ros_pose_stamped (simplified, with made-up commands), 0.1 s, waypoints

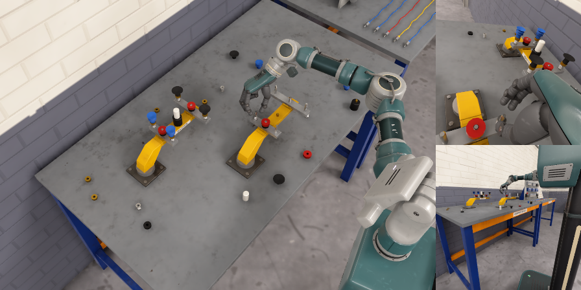R 534 -409 1018, -16 32 -93, 81 59 6, 24, tips 15 28 124, 24 66 125, 6 66 125, -10 42 58, -22 40 53. Base. Camera 204 488 2155, 27 -51 -82, -89 -45 -2
pose: {position: {x: 0.5342, y: -0.4090, z: 1.0181}, orientation: {x: -0.441, y: -0.879, z: -0.109, w: 0.144}}
gripper: {position: 0.0236}
thumb: {thumb_x: 0.0151, thumb_y: 0.0275, thumb_z: 0.1243}
index: {index_x: 0.0243, index_y: 0.0662, index_z: 0.1253}
middle: {middle_x: 0.0065, middle_y: 0.0661, middle_z: 0.1247}
ring: {ring_x: -0.0100, ring_y: 0.0416, ring_z: 0.0584}
little: {little_x: -0.0219, little_y: 0.0404, little_z: 0.0527}
base: {forward: 0.0000, left: 0.0000, turn_left: 0.000}

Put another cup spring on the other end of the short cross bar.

pose: {position: {x: 0.5564, y: -0.3642, z: 1.0581}, orientation: {x: -0.442, y: -0.877, z: -0.110, w: 0.150}}
gripper: {position: 0.0241}
thumb: {thumb_x: 0.0152, thumb_y: 0.0266, thumb_z: 0.1243}
index: {index_x: 0.0235, index_y: 0.0667, index_z: 0.1253}
middle: {middle_x: 0.0065, middle_y: 0.0668, middle_z: 0.1247}
ring: {ring_x: -0.0100, ring_y: 0.0401, ring_z: 0.0655}
little: {little_x: -0.0209, little_y: 0.0394, little_z: 0.0587}
base: {forward: 0.0006, left: -0.0003, turn_left: 0.000}
